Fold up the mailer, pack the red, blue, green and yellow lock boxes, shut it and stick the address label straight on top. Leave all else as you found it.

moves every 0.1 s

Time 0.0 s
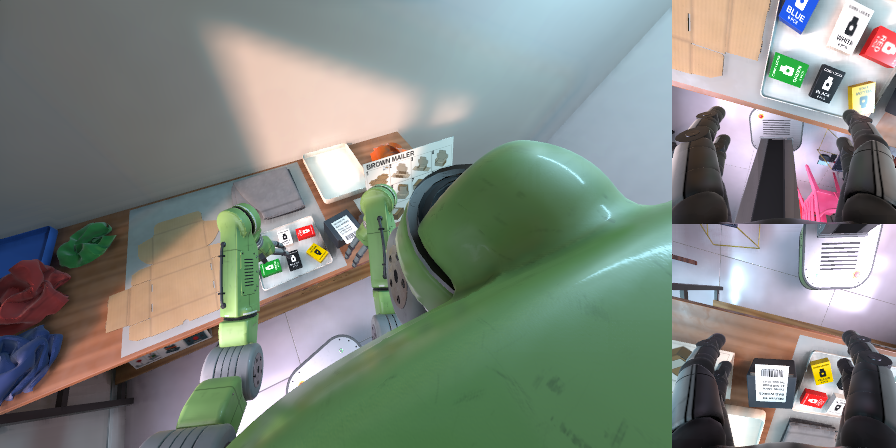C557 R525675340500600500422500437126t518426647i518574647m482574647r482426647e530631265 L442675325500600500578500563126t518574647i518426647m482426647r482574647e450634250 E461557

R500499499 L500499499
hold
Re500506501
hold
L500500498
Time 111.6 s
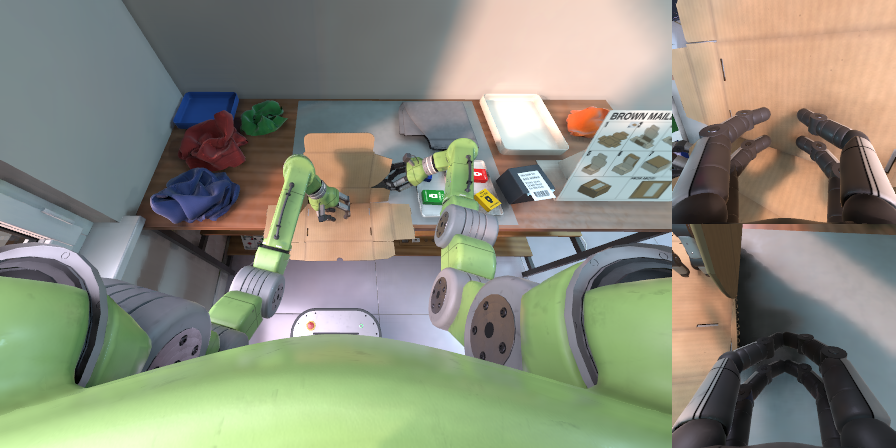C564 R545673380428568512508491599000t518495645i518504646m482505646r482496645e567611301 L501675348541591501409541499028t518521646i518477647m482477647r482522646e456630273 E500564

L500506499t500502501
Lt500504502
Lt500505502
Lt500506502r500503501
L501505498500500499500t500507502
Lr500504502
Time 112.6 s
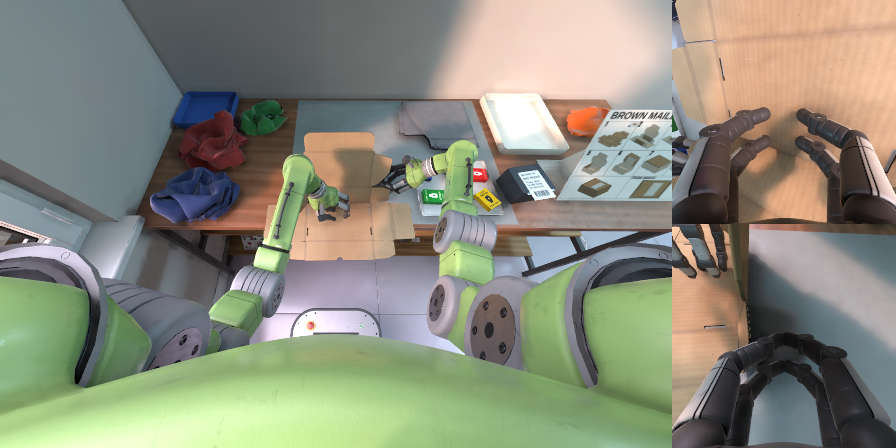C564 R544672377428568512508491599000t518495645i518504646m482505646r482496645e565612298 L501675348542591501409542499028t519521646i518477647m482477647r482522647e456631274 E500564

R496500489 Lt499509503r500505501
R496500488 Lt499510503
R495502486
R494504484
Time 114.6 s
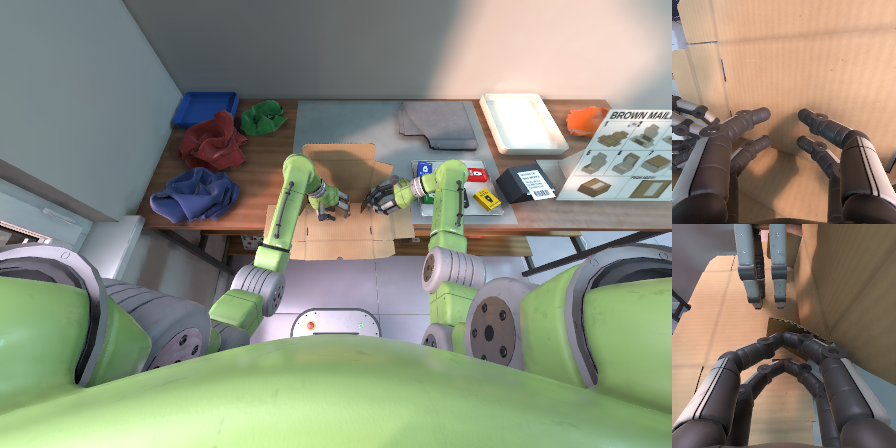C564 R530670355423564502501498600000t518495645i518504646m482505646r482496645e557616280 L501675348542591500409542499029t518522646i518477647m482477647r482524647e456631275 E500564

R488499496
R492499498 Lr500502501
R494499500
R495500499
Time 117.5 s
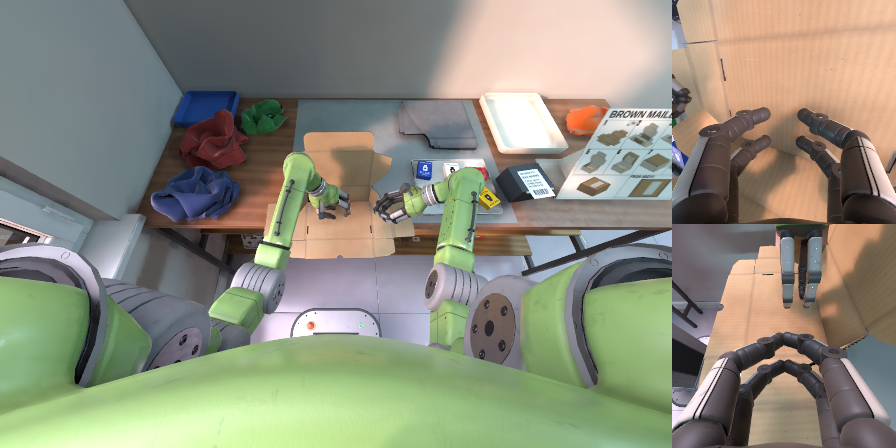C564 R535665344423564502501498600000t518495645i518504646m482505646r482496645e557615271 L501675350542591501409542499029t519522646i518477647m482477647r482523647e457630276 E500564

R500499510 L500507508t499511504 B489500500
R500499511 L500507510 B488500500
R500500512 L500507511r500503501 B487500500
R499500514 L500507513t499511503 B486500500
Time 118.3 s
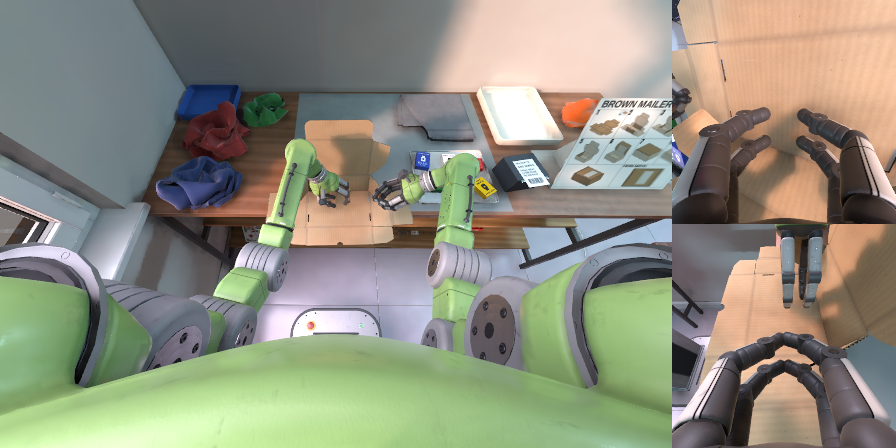C564 R536665356423564501500498600000t518495645i518504646m482505646r482496645e560614283 L501675362542591500409542499029t518522647i518477647m482477647r482523647e458626287 E500564

R499500515 L499507514r500502500 B484500500
R500500514 L499507513t500511502 B484500500
R500500514 L500507512 B485500500
R500499513 L500507511 B487500500
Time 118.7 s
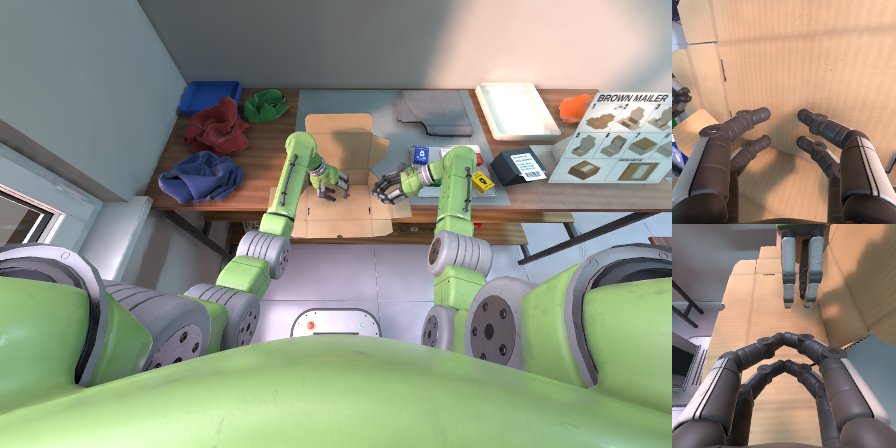C564 R535665362423564501500498600000t518495645i518504646m482505646r482496645e561613289 L501675369542591500409542499029t518522646i518477647m482477647r482524647e459623293 E500564

R500499512 L499507509 B488500500
R500500510 L499507508 B489500500
R499500508 L499507506 B491500500
R499500506 L499507503 B493500500
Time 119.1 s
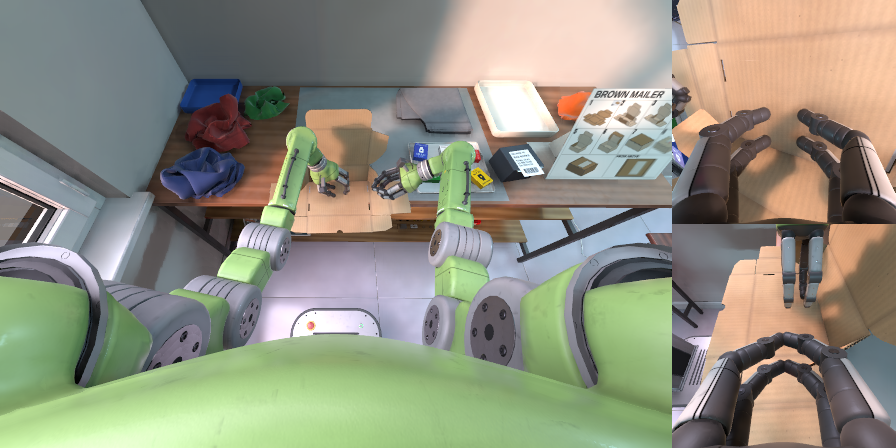C564 R535665366423564502501498600000t518495645i518504646m482505646r482496645e562611293 L501675373542591501409542499029t518522646i518477647m482477647r482523646e459621297 E500564

R499499504 L499507501 B495500500
L499507499
hold
hold
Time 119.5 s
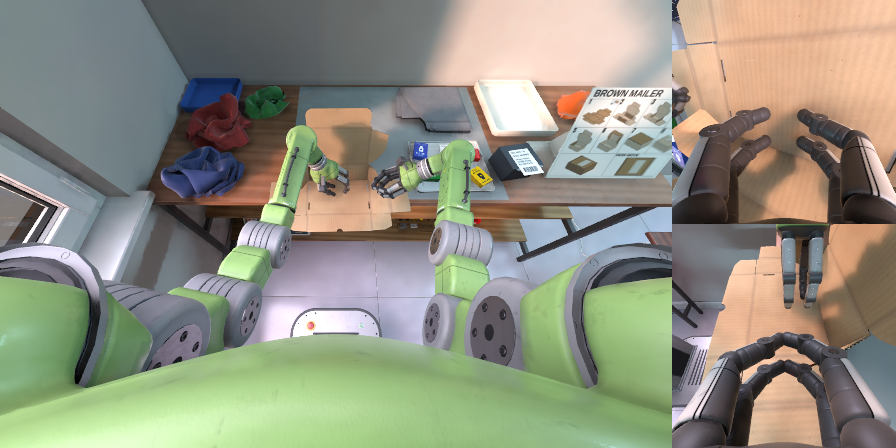C564 R535665367423564502501498600000t518495645i518504646m482505646r482496645e562611293 L501675373542591501409542499029t518522646i518477647m482477647r482523646e460620297 E500564

R499498492504504495500t501530478i500457463m500457463r500543464 L499500500t501510503r500501501
R499496485508507490500t500522486i500467477m500466477r500533477
R498494480510508487500t500503497i500492494m500491494r500508494
R498494480510509487500t500496501i500504500m500503500r500496500 Lr500499500
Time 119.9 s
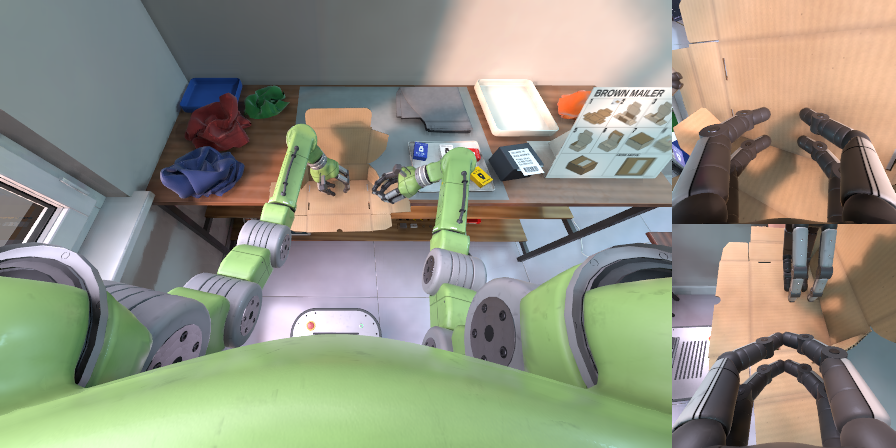C564 R535663361434573516509486599000t518494645i518504645m482505646r482495645e557615279 L501674374542591500409542499031t519524647i518477647m482477647r482525647e460620297 E500564

R498495480509509488500t500490501i500511501m500510501r500490501 Lt500507501
R498496482509508489500t500489501i500513501m500512501r500488501 L499502498
R499497489506505493500r500490501e492509475 Lt500506501r500499499e500500499
Re498510493 Le500499499
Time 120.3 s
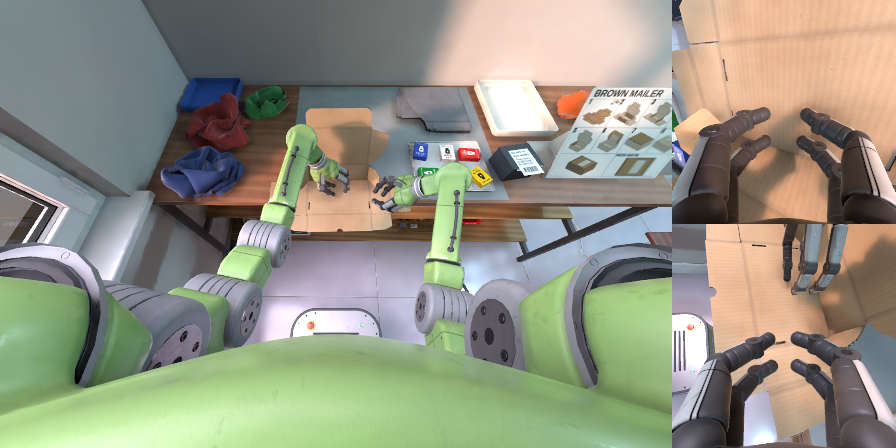C564 R536661356446579531517474595018t518483646i518516646m482516646r482483646e552619262 L501674374542591501409542499032t519525647i518477647m482477647r482523647e460620298 E500564

R499501499500500499500m500503500 Lt500505501
R494503492503501494500t500497500i500503500m500504500r500497500e495510486 Lt500504501e500499500
R488505482507502488500m500503500
R485506475509503485500t500495500i500505500m500505500r500495500 L499502498t499503501
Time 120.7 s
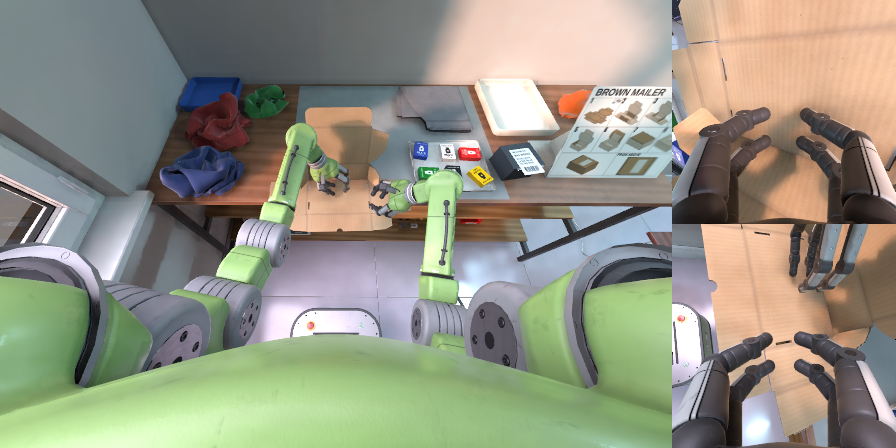C564 R533663351456582537515467593024t518480646i518519646m482520647r482480646e550622255 L501673373542591500409542499032t519525647i518477647m482477647r482523646e460619297 E500564

R484505475510504484500t500498500i500503500m500502500r500497500 Lt499503501
R484505476510504484500t500495500i500505500m500505500r500495500
R485506476510504484500t500498500m500503500r500497500 Lt500502501
R486507476510503485500t500495500i500506500m500506500r500494500
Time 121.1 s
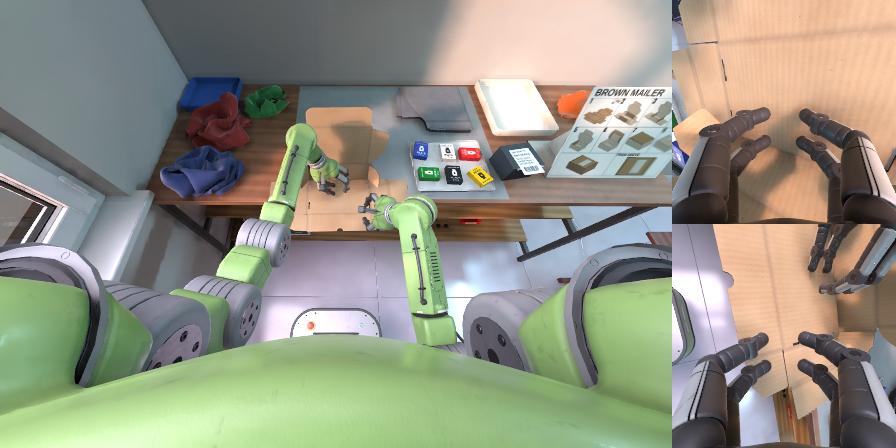C564 R527665342478583551511450586033t518476646i518524646m482524647r482476647e550624237 L501673374542591500409542499031t518524647i518477647m482477647r482523646e460619298 E500564

R486507477510503485500
R488510482509502487500t500497500
R491514488508501490500 Lt500502500
R494517491506501491500
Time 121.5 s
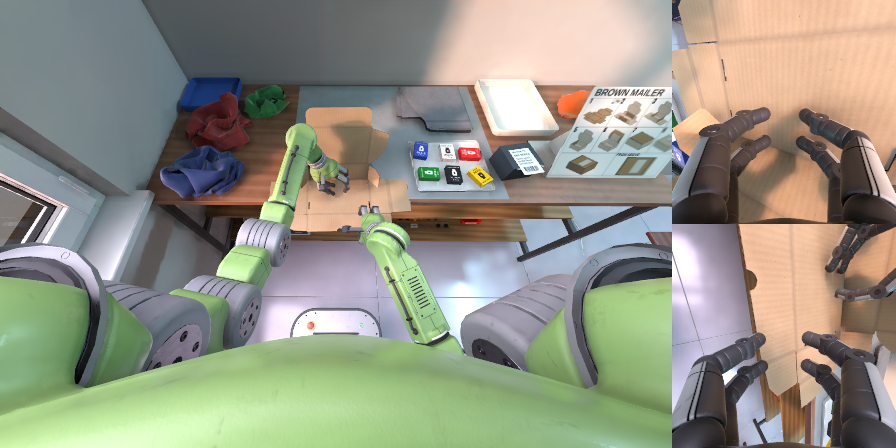C564 R523669336493580560504440580040t518472646i518528646m482528647r482472647e557624227 L501673374542591500409542499031t518524647i518477647m482477647r482523646e460619298 E500564

R494517491505500492500
R495515494504500495500 Lt500501501
R498514497
R500513499
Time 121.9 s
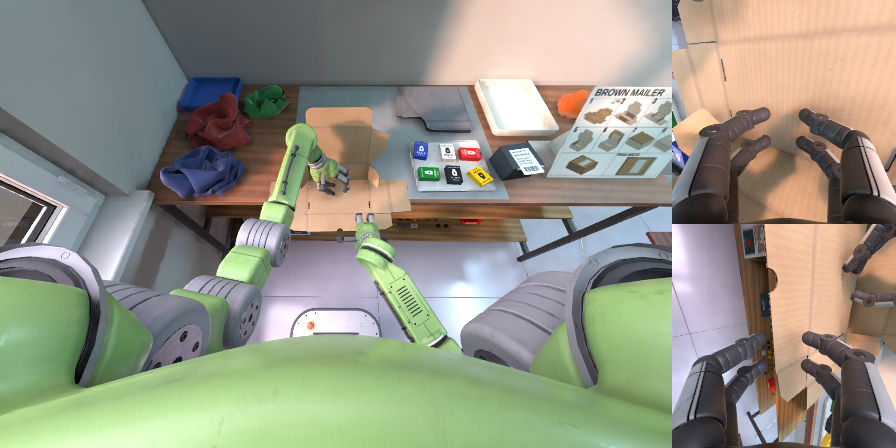C564 R522676334499576564499436576040t518472646i518528646m482528647r482472647e561625227 L501674374542591500409542499031t518523647i518477647m482477647r482523646e460619298 E500564

R500512499
R500508499
R500503499
Lt500501500
hold
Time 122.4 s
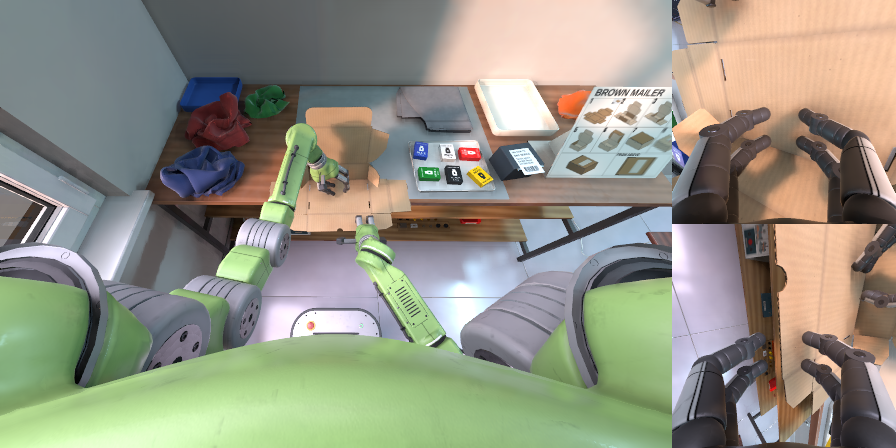C564 R522679334499577564499436577040t518472646i518528646m482528647r482472647e561626227 L501674374542591500409542499030t518523646i518477647m482477647r482523646e460619298 E500564

hold
R500499504 L500502499
R500499509
R500498512 L500503499
R500498512 L501504499
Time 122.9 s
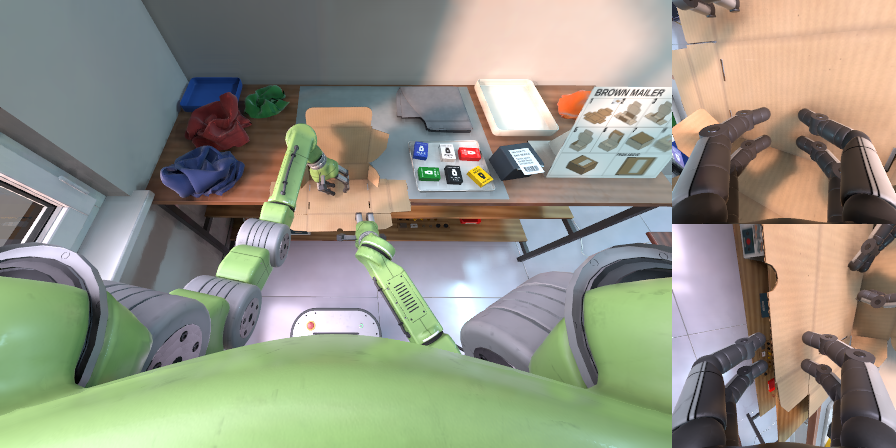C564 R522679336499576564499436576040t518472646i518528646m482528647r482472647e559627229 L501674374542591500409542499030t518523646i518477647m482477647r482523646e460619298 E500564

R500498512 L501504499
R500499512 L501504499t500502502
R501499507
Re498507503
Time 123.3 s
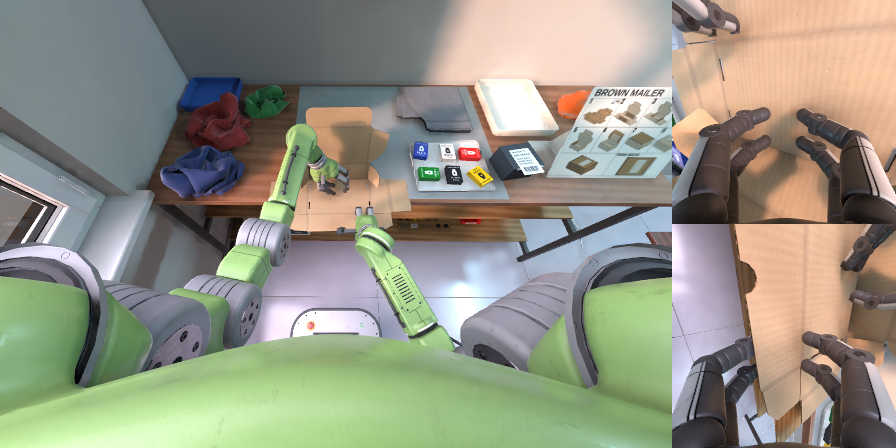C564 R522678342499577564499436577041t518472646i518528646m482528647r482472647e557628232 L501674374542591500409542499027t519520646i518477647m482477647r482523646e460619298 E500564

R500499500 L501504498t500504502
Lt500505502
Lt500506502
R500496500
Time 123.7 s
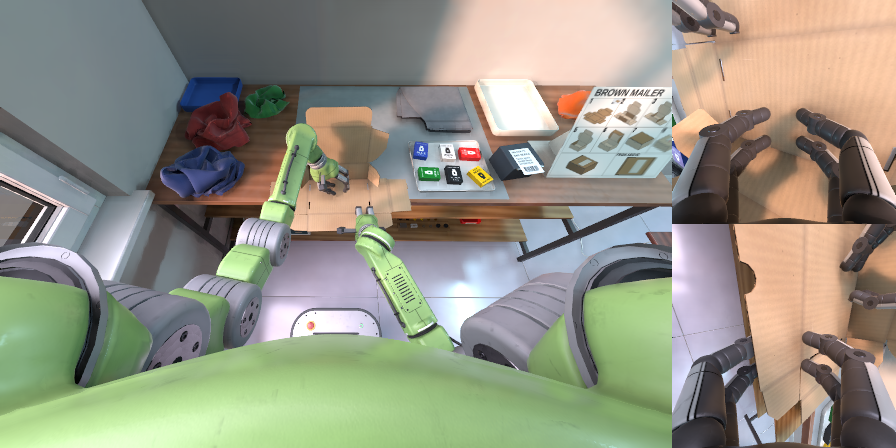C564 R522678342499577564499436577041t518472646i518528646m482528647r482472647e557628232 L501674374542591500409542499027t519520646i518477647m482477647r482523646e460619298 E500564

R500492500499500500500 Lt500506502
R500490501497500499500 Lt500507502
R500490501496500500500
R500490502496500500500t501502500 Lt500507502
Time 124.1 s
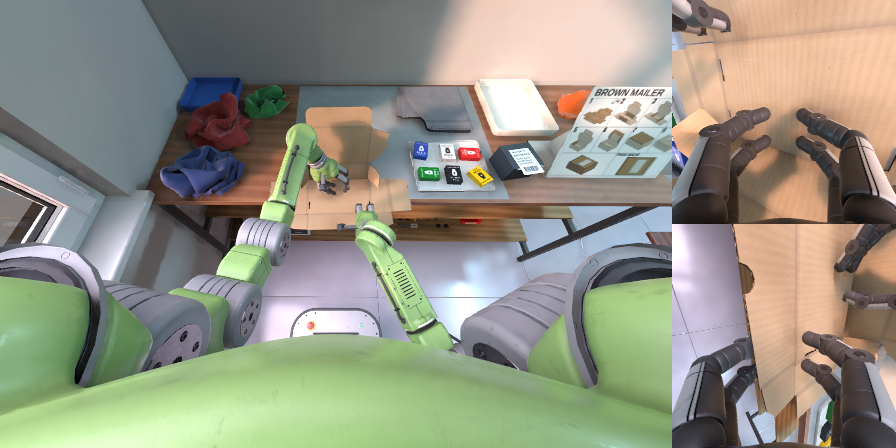C564 R522675342499579561499439579043t518470647i518528646m482528647r482472647e556628234 L501674374542591500409542499028t519521646i518477647m482477647r482523646e460619298 E500564

R499490502496500500500t501503500 Lt500508502
R499490503496500500500t501504500 L500505497
R499490503495500500500t500505499 Lt500509502
R499489504495501500500t500506499
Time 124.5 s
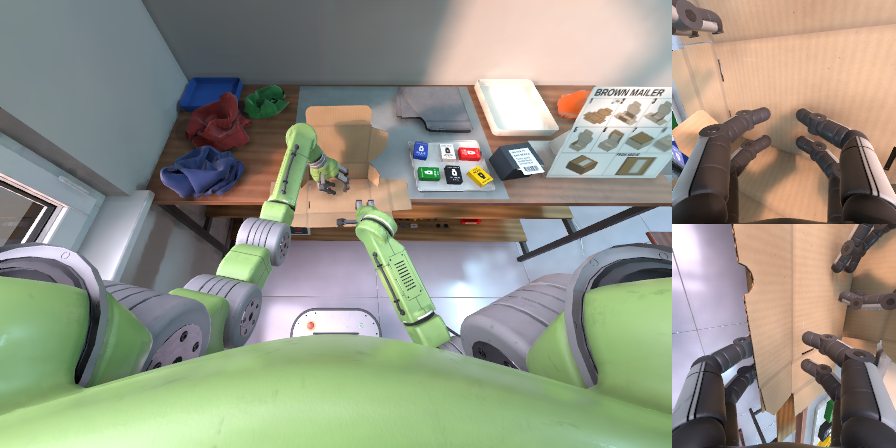C564 R522671343500583556498444583043t519469647i518528646m482528647r482472647e554627237 L501673374542591501409542499027t519520646i518477647m482477647r482523646e460618299 E500564

R500489505495501501500t500507499
R500490507495500501500 Lt500510502
R499492507495500500500t500507498
R498492507496501500500t499507498e493501516 Lt500511503e499502497
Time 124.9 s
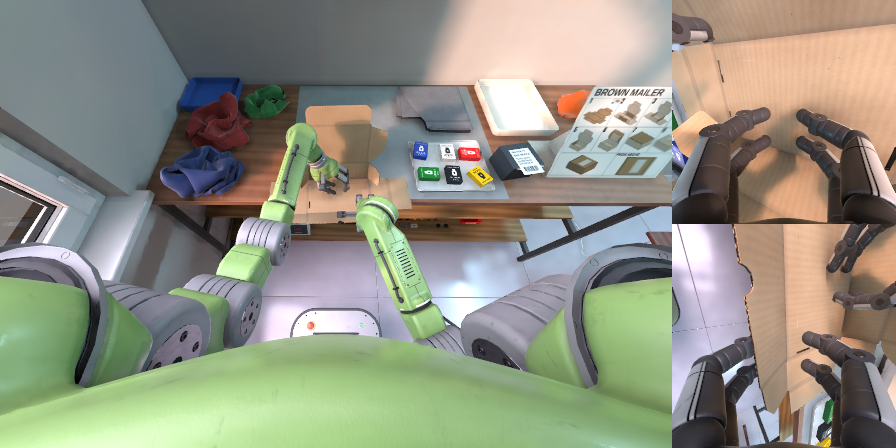C564 R522669345500586551498449586041t519471647i518528646m482528647r482471647e551626242 L501674374542591501409542499028t518521645i518477647m482477647r482523646e460618299 E500564

R499492508496501501500r500501500
R499492509496501501500 Lt500511503
R499493509495500500500t500506499 Lt500511503
R498493509495500500500r500502500
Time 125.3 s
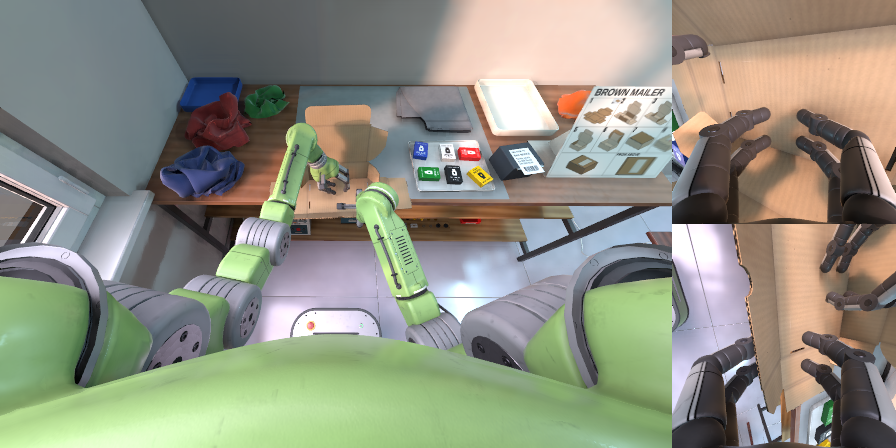C564 R522666348500589545498455589041t518472647i518528646m482528647r482471647e549626248 L501673374542591501409542500028t518521645i518477647m482477647r482523646e460618298 E500564

R499493509496501500500
R499494510496501500500 Lt501512503
R498494511496500500500r500503499 Lt501512504
R498495511496500501500r500503499
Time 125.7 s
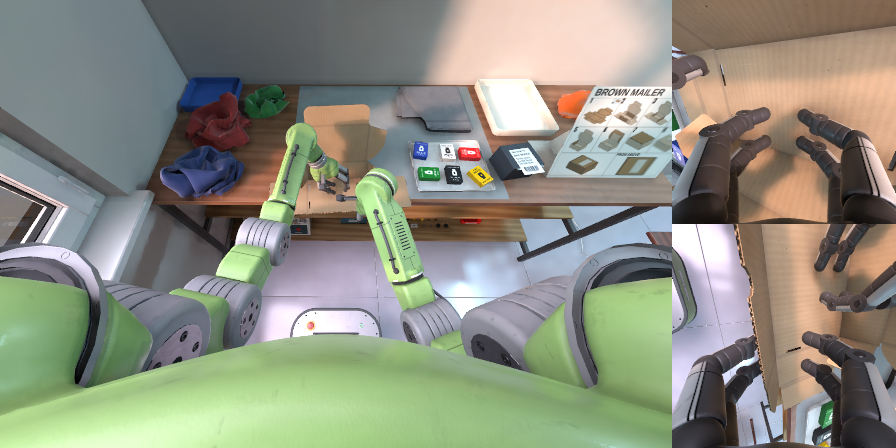C564 R522665352500592539498461592041t518471647i518528646m482528647r482471647e546624255 L501673374542591501409542500029t518522646i518477647m482477647r482523646e460618298 E500564

R499496511496501501500t501507498r500504499
R499497511495501500500 Lt501511503
R499498511495500500500
R499498511495500500500 Lt501510502
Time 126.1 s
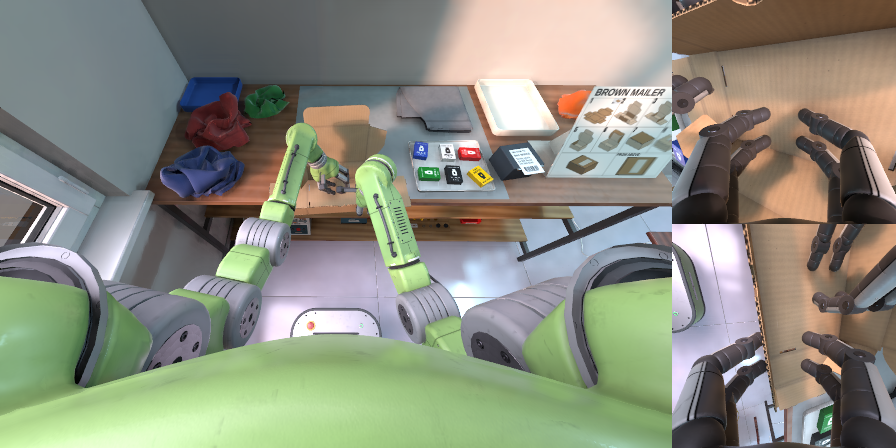C564 R522664355500594533498467594040t519472647i518528646m482528647r482472647e544622262 L501673374542591501409542500030t518523647i518477647m482477647r482523646e460618298 E500564

R499499512495501500500
R499501512495501500500
R499502511495500501500r500501500 Lt501509502
R499504511495500501500
